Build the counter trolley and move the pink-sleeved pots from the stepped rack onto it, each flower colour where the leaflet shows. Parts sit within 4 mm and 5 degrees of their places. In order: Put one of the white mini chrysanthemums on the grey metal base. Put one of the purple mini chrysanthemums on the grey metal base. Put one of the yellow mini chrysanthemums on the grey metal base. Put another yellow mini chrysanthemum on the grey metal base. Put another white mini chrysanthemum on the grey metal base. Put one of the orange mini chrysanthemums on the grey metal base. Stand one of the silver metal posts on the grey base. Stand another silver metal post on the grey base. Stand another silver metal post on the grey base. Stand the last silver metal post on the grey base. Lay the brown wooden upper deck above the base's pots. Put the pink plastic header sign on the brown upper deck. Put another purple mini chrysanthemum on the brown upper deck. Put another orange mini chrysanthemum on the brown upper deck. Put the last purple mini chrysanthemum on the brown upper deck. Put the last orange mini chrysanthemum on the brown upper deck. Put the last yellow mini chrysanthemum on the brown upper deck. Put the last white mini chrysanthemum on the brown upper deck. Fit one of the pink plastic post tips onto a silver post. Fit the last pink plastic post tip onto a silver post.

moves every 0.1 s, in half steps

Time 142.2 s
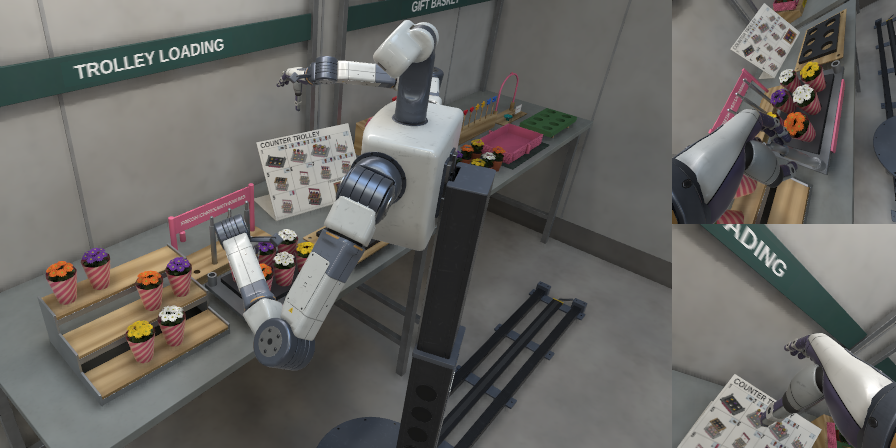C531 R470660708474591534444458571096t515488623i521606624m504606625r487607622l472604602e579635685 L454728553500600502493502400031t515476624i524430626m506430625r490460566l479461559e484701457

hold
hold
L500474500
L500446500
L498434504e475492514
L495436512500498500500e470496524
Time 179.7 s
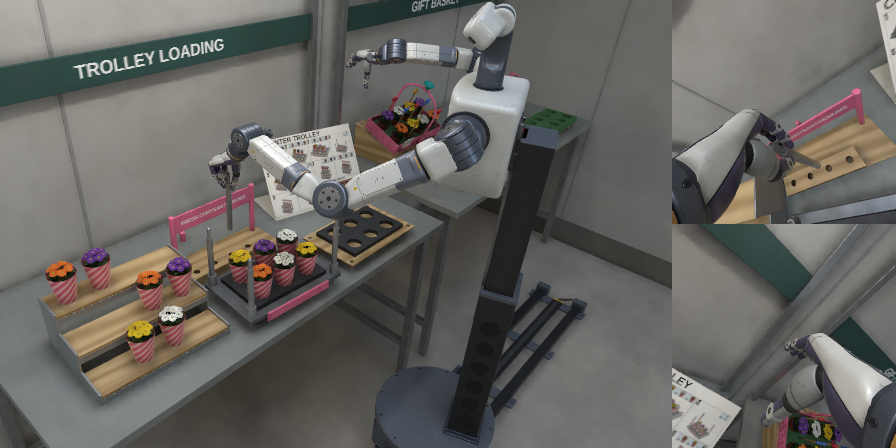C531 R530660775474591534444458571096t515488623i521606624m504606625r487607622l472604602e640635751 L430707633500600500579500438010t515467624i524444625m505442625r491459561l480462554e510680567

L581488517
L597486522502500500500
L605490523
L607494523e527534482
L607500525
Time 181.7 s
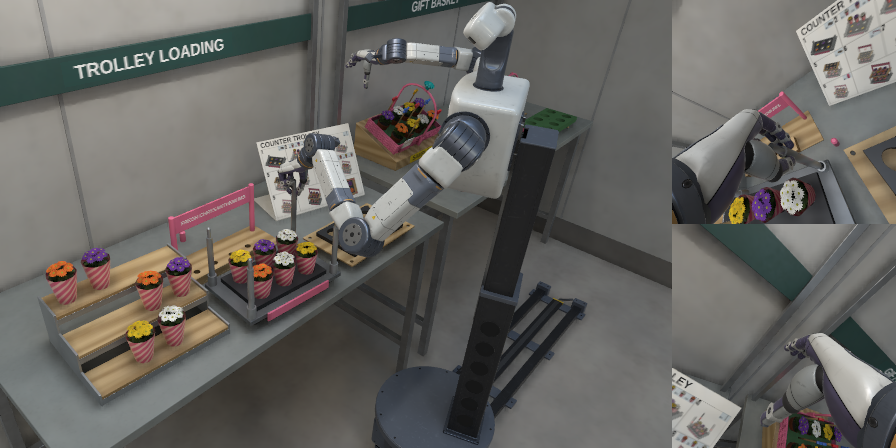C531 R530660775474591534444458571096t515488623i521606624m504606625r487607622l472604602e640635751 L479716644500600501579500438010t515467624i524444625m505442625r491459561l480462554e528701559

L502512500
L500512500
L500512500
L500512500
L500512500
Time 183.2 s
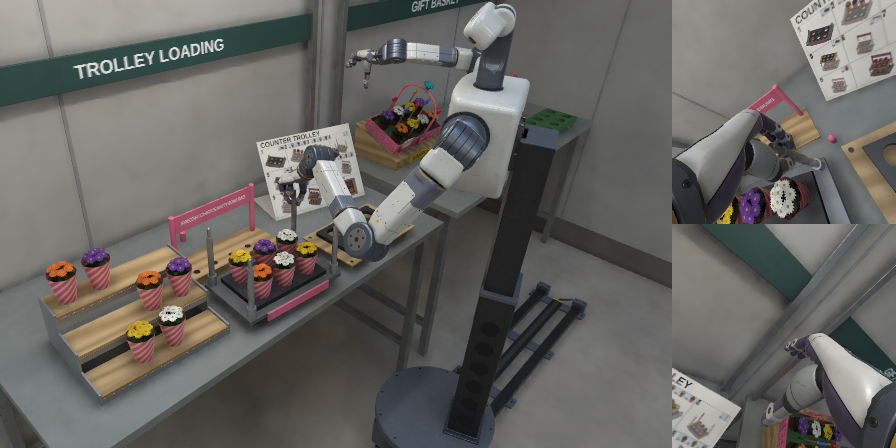C531 R530660775474591534444458571096t515488623i521606624m504606625r487607622l472604602e640635752 L479725644500600501579500438010t515467624i524444625m505442625r491459561l480462554e532704557

L500512500
L500512500
L500510500
L500508500
hold
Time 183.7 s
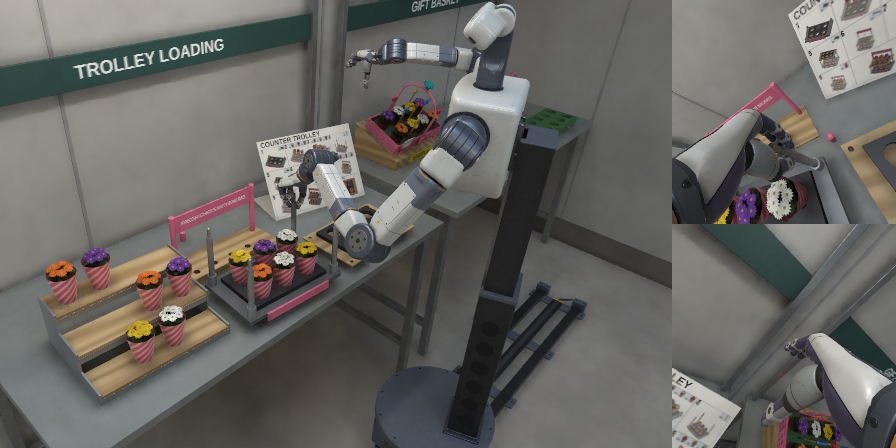C531 R530660775474591534444458571096t515488623i521606624m504606625r487607622l472604602e640635752 L479728644500600501579501438010t515467624i524444625m505442625r491459561l480462554e532704557

hold
L502500500l499500500
Lt500495499i499503499m500503499
Lt500501500i500499500m500499500l501500500
Lt500502500i500497500m500497500l501500500
Lt500504500i500496500m500496500
Lt500509500i500488500m500490500r500500501l500500501
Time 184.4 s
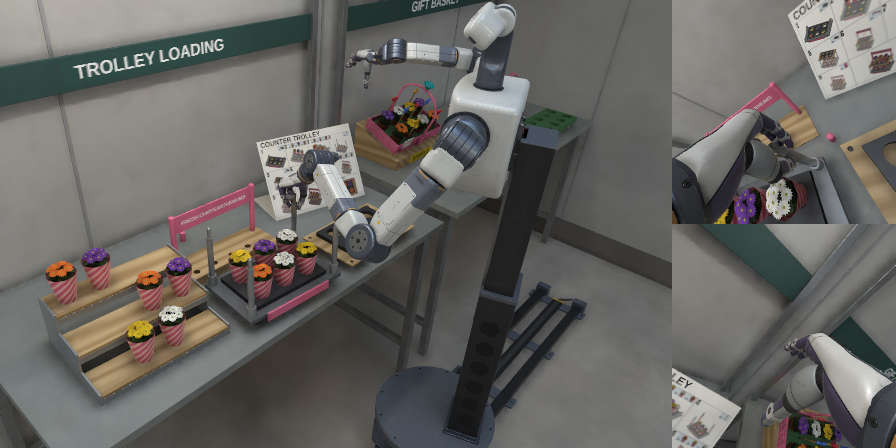C531 R531660775474591534444458571096t515488623i521606624m504606625r487607622l472604602e640635752 L479728644500600501579501438015t515470624i524441625m505439625r491459561l480462554e533705557

Lt500507500r500500502l500500502
Lt500503500i500493500m501494500l500499504
Lm501499500r500500502
Lr499500502
Ll500500501
Lr500500502l500500501
hold
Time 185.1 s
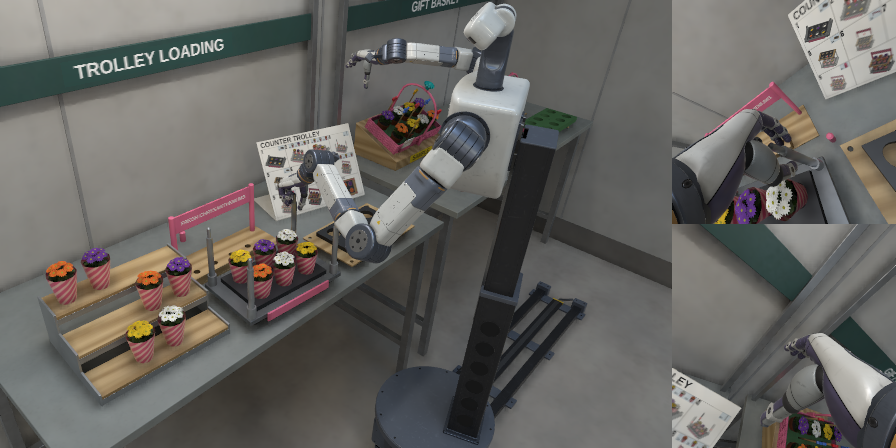C531 R531660775474591534444458571096t515488623i521606624m504606625r487607622l472604602e640635752 L479728644500600501579501438030t515476624i524431625m506431625r490460566l479461559e533705557

Lt500501500i500499500m500498500
L500484500t500512500i500488500m500488500
L500458500
L500438502
L504436502
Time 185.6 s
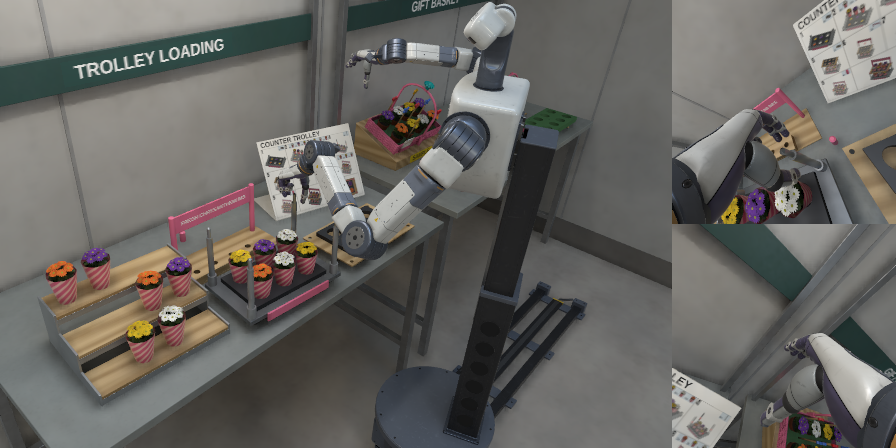C531 R531660775474591534444458571096t515488623i521606624m504606625r487607622l472604602e640635751 L480719644500600502579501438053t515487624i524419625m506419625r490459566l479461559e530703558

L519448511
L543470523500502500500
L566494536
L581514545500504500500
L589530550
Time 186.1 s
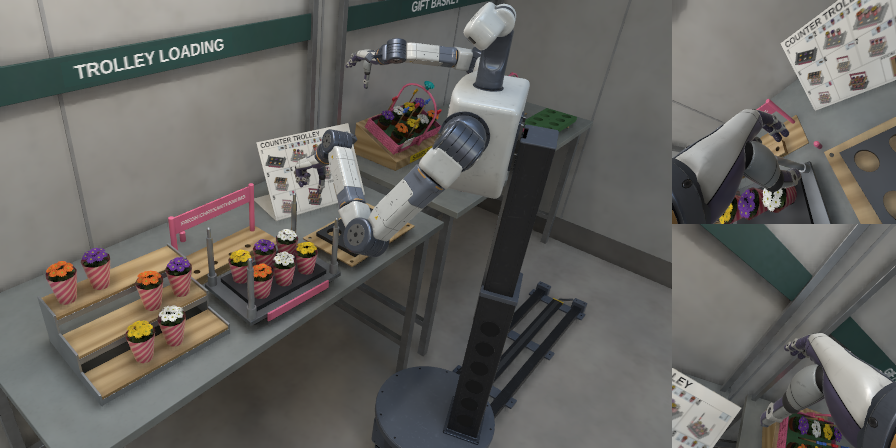C531 R531660775474591534444458571096t515488623i521606624m504606625r487607622l472604602e640635752 L495715652500600502577501437053t515487624i524419625m506419625r490459566l479461559e532704564

L587538548498504500500e529518524
L587542548e513508515
L583546545500502500500e515510517
L581552545500502498500e531518522
L581556545500504498500
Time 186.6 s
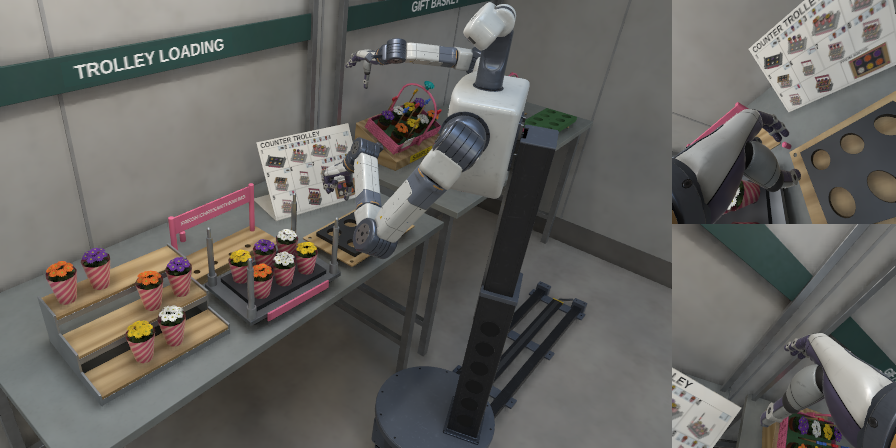C531 R530660775474591534444458571096t515488623i521606624m504606625r487607622l472604602e640635752 L517728664501600501576500435054t515487624i524419625m506419625r490459566l479461559e539709569

L579556545500504500500
L578562541
L570566536500502500500
L562570534500502500500
L545564525500502500500
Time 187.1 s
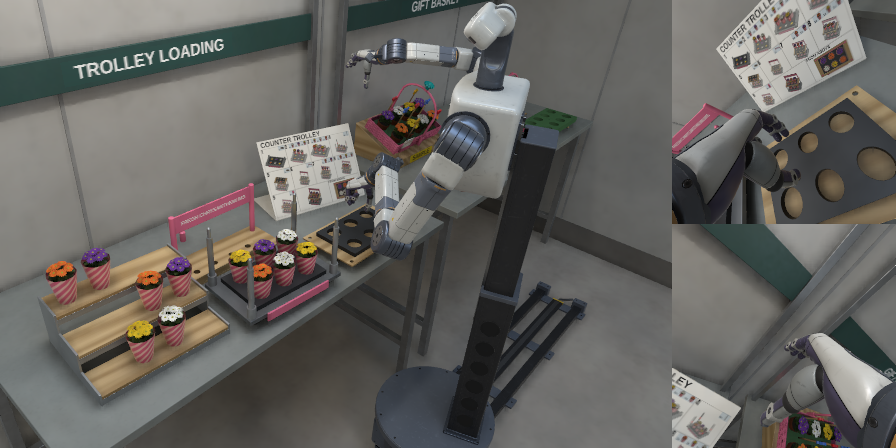C531 R531660775474591534444458571096t515488623i521606624m504606625r487607622l472604602e640635752 L536745675500600500574500433054t515487624i524419625m506419625r490459566l479461559e551714576

L525554514
L510536505
L502514500
hold
hold
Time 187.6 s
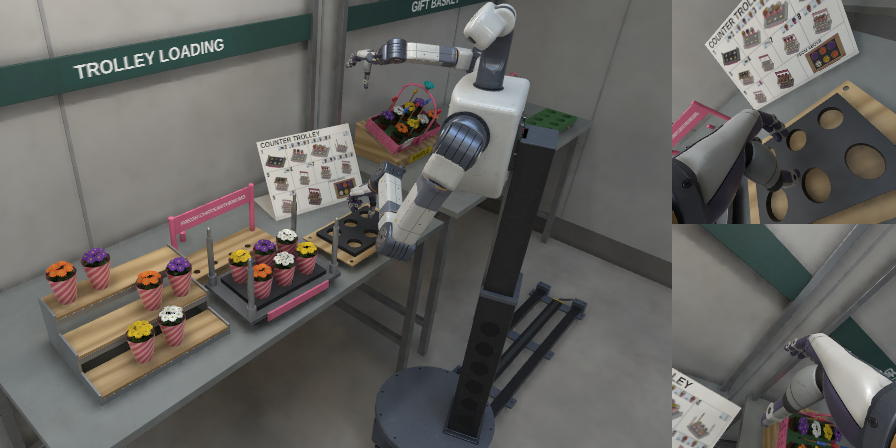C531 R530660775474591534444458571096t515488623i521606624m504606625r487607622l472604602e640635751 L538751675500600500574500433054t515487624i524419625m506419625r490459566l479461559e554715576

L500504500
L500522500
L500542502e500502494
L500558500e502502494
L500562500
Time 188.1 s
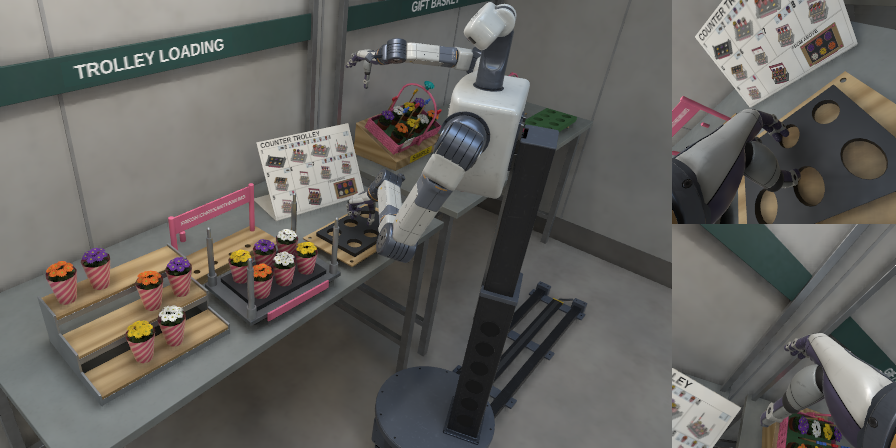C531 R531660775474591534444458571096t515488623i521606624m504606625r487607622l472604602e640635752 L538760676500600500574500433054t515487624i524419625m506419625r490459566l479461559e555715575

L500556500
L500544500
L500524500
L500508500
hold
L500500500
Lt500494500i500505500m500505500
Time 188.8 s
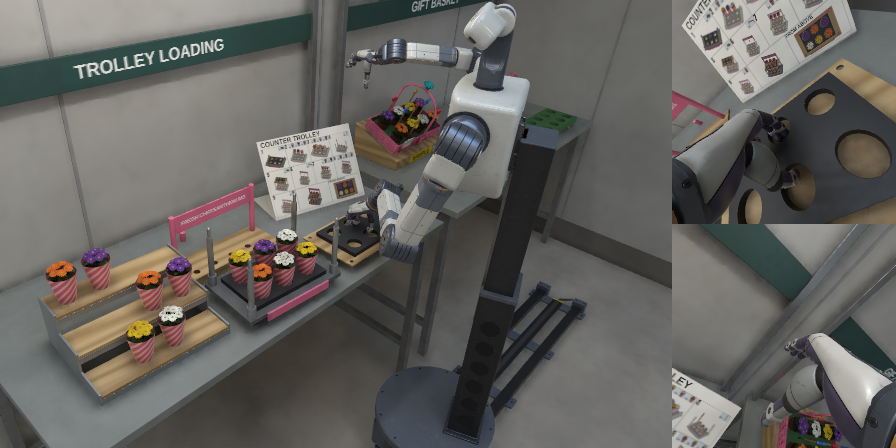C531 R530660775474591534444458571096t515488623i521606624m504606625r487607622l472604602e640635752 L538768676500600500574500433054t515487624i524419625m506419625r490459566l479461559e557716575

hold
Li500505500m500505500
Lt500496500i500505500m500505500
Lt500496500i500505500m500505500
Li500505500m500505500
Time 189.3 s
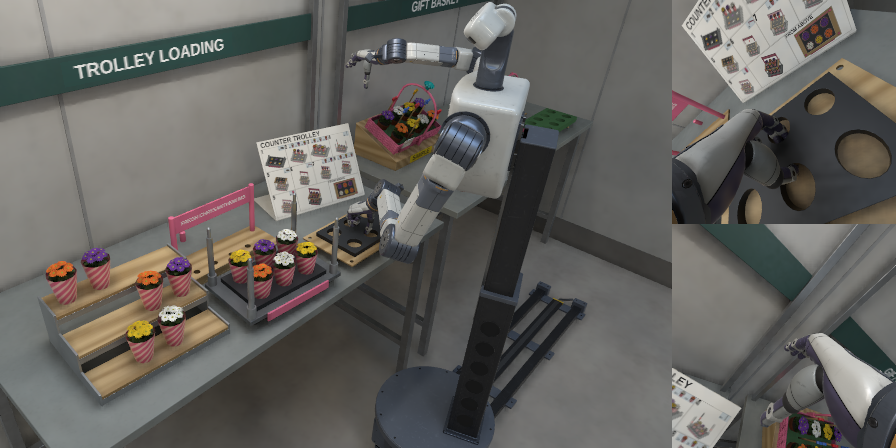C531 R531660775474591534444458571096t515488623i521606624m504606625r487607622l472604602e640635752 L538768676500600500574500433039t515481624i524427625m506427625r490459566l479461559e557716575

Lt500501500i500501500m500501500
Lt501490498i499505499m500504498r500500499l500499499
Lt501478495i499510498m499509497r500500497l500500498
Lt502471492i499514497m499513496l501500497
Lr500500497l501500497
Lt503472492i498515497m500514496r500500497
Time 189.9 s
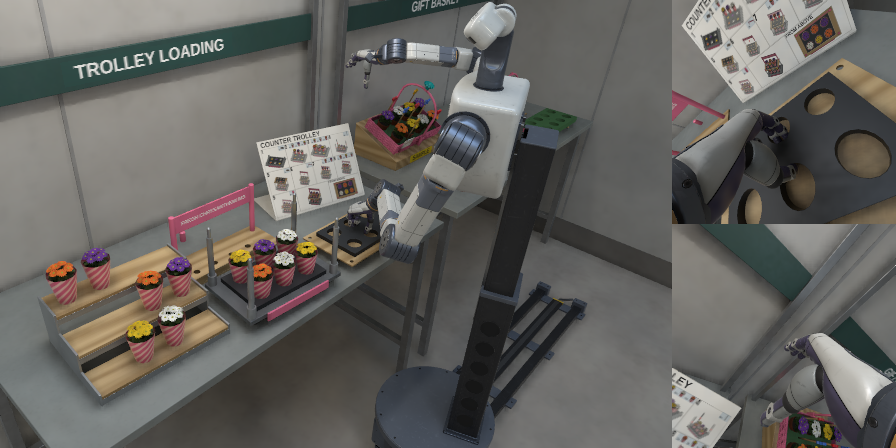C531 R531660775474591534444458571096t515488623i521606624m504606625r487607622l472604602e640635752 L538768676500600500574500433035t515479624i524428625m506428625r490460563l479461556e557716575

Li498515496l500500498
Lr500500497l500500498
hold
Lr499500498l501501500
Lt502471491
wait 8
L500474500
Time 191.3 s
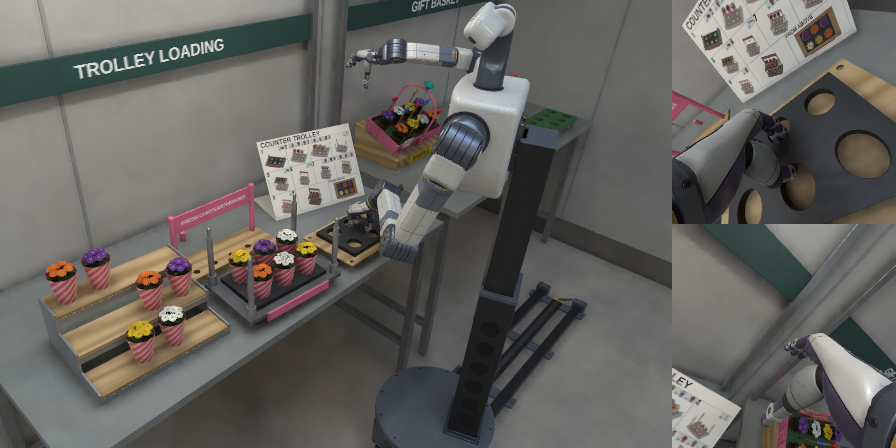C531 R531660775474591534444458571096t515488623i521606624m504606625r487607622l472604602e640635752 L538768676500600500574500433035t515479624i524429625m507428625r490460559l479462554e557716575

L500444500
L500410502e482494503
L500394500e477490509
L500388500e479490515
L500386500e481488523
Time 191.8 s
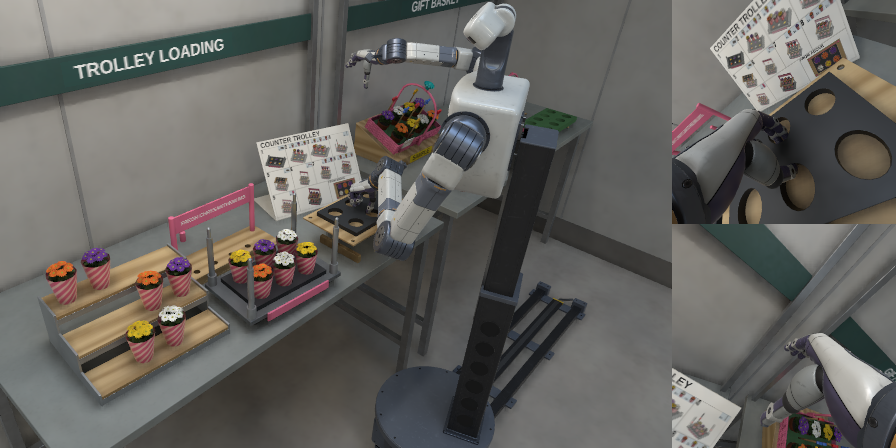C531 R530660775474591534444458571096t515488623i521606624m504606625r487607622l472604602e640635752 L538744675500600501574500433035t515479624i524429625m507428625r490460559l479462554e553714577

L496386496e476488525
L489388489e473484522
L477392477e467482516
L468400466500502500500
L459410453
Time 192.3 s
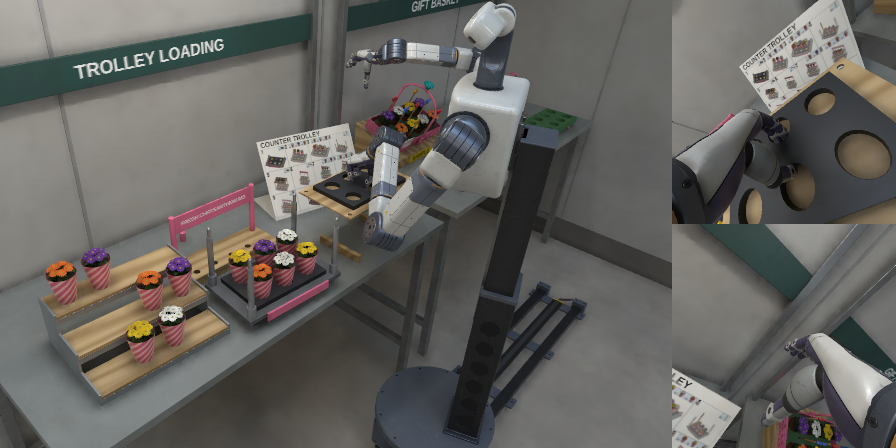C531 R530660775474591534444458571096t515488623i521606624m504606625r487607622l472604602e640635751 L533717670500600501574501432035t515479624i524429625m507428625r490460559l479462554e545710581

L451420445e443474480
L444430438e414456459
L438438434500502500500e398440438
L432448428e413442424
L429458423e445456420
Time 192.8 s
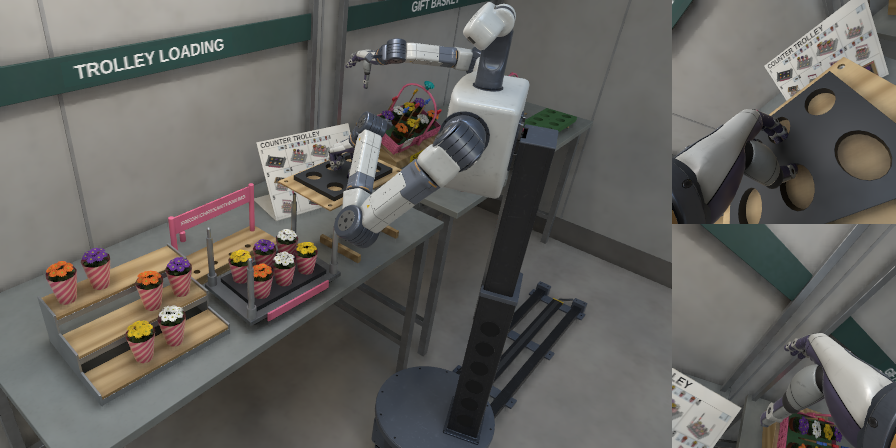C531 R530660775474591533444458571096t515488623i521606624m504606625r487607622l472604602e640635751 L516701652500600501573501431035t515479624i524429625m507428625r490460559l479462554e525699568

L431468422498502500500e471472422
L433474422e481476421
L431480422500502500500
L427484421
L425492419500502500500
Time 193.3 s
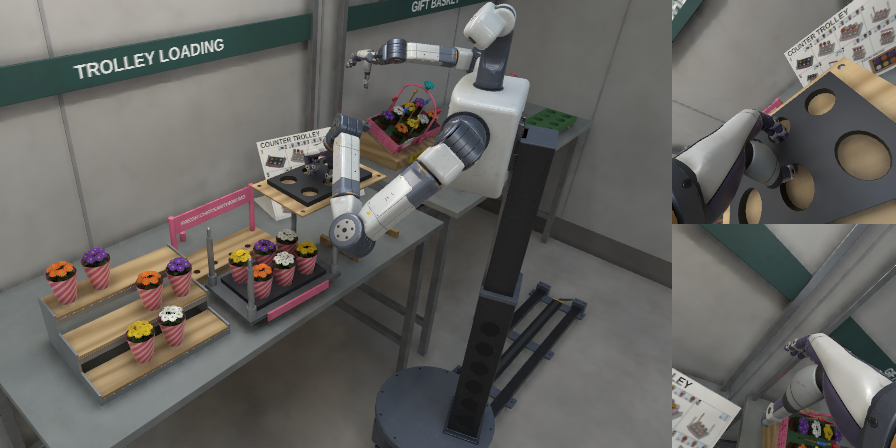C531 R530660775474591534444458571096t515488623i521606624m504606625r487607622l472604602e640635751 L497696632500600501572500430035t515479624i524429625m507428625r490460559l479462554e521692546

L427498417
L429504419
L429508419
L431514422500502500500
L431520424
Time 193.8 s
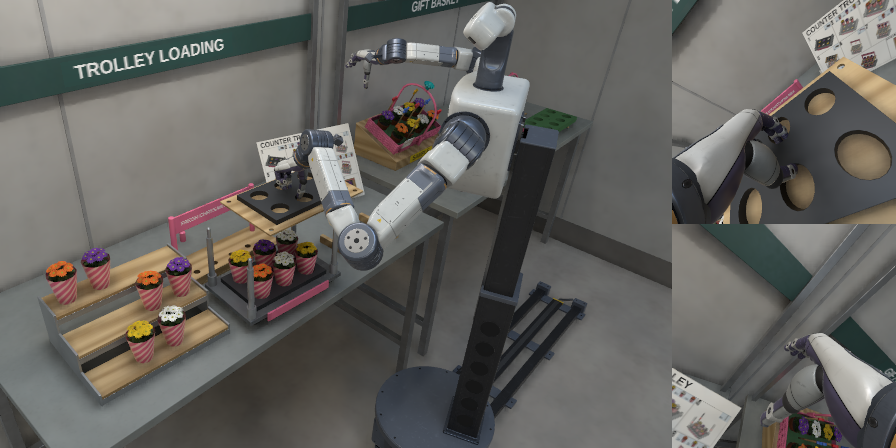C531 R530660775474591534444458571096t515488623i521606624m504606625r487607622l472604602e640635751 L478699610501600501570500429035t515479624i524429625m507428625r490460559l479462554e525686526

L434528430
L442538436500502502500
L463540456
L481536477
L494520494
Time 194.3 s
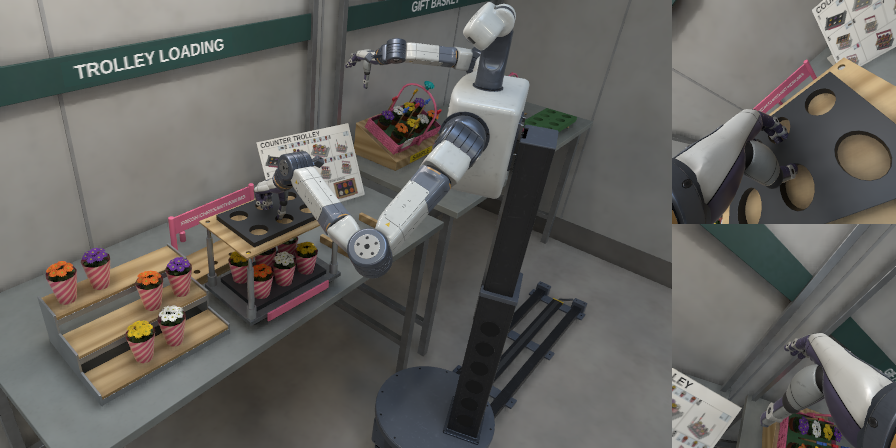C531 R530660774474591534444458571096t515488623i521606624m504606625r487607622l472604602e640635751 L467709598500600501570501428035t514479624i524429625m507428625r490460559l479462554e530684517

hold
hold
hold
hold
hold
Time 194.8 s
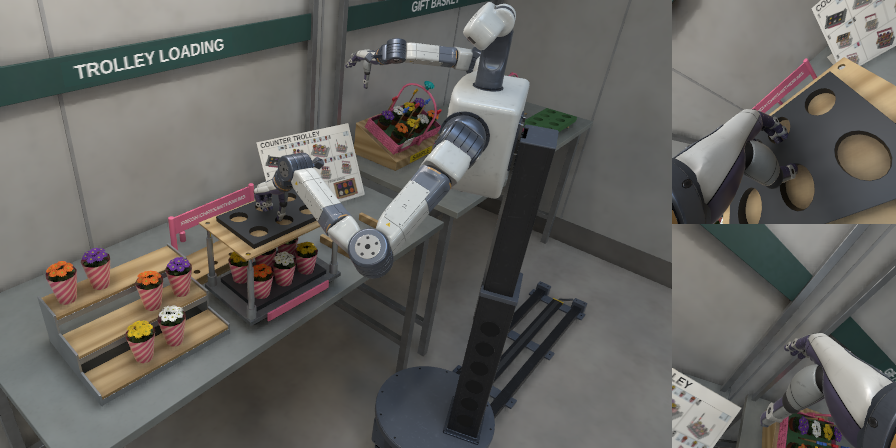C531 R530660775474591534444458571096t515488623i521606624m504606625r487607622l472604602e640635752 L467710598500600501570501428035t514479624i524429625m507428625r490460559l479462554e530685517

hold
L502494500
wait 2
L502496500
hold
L502500500
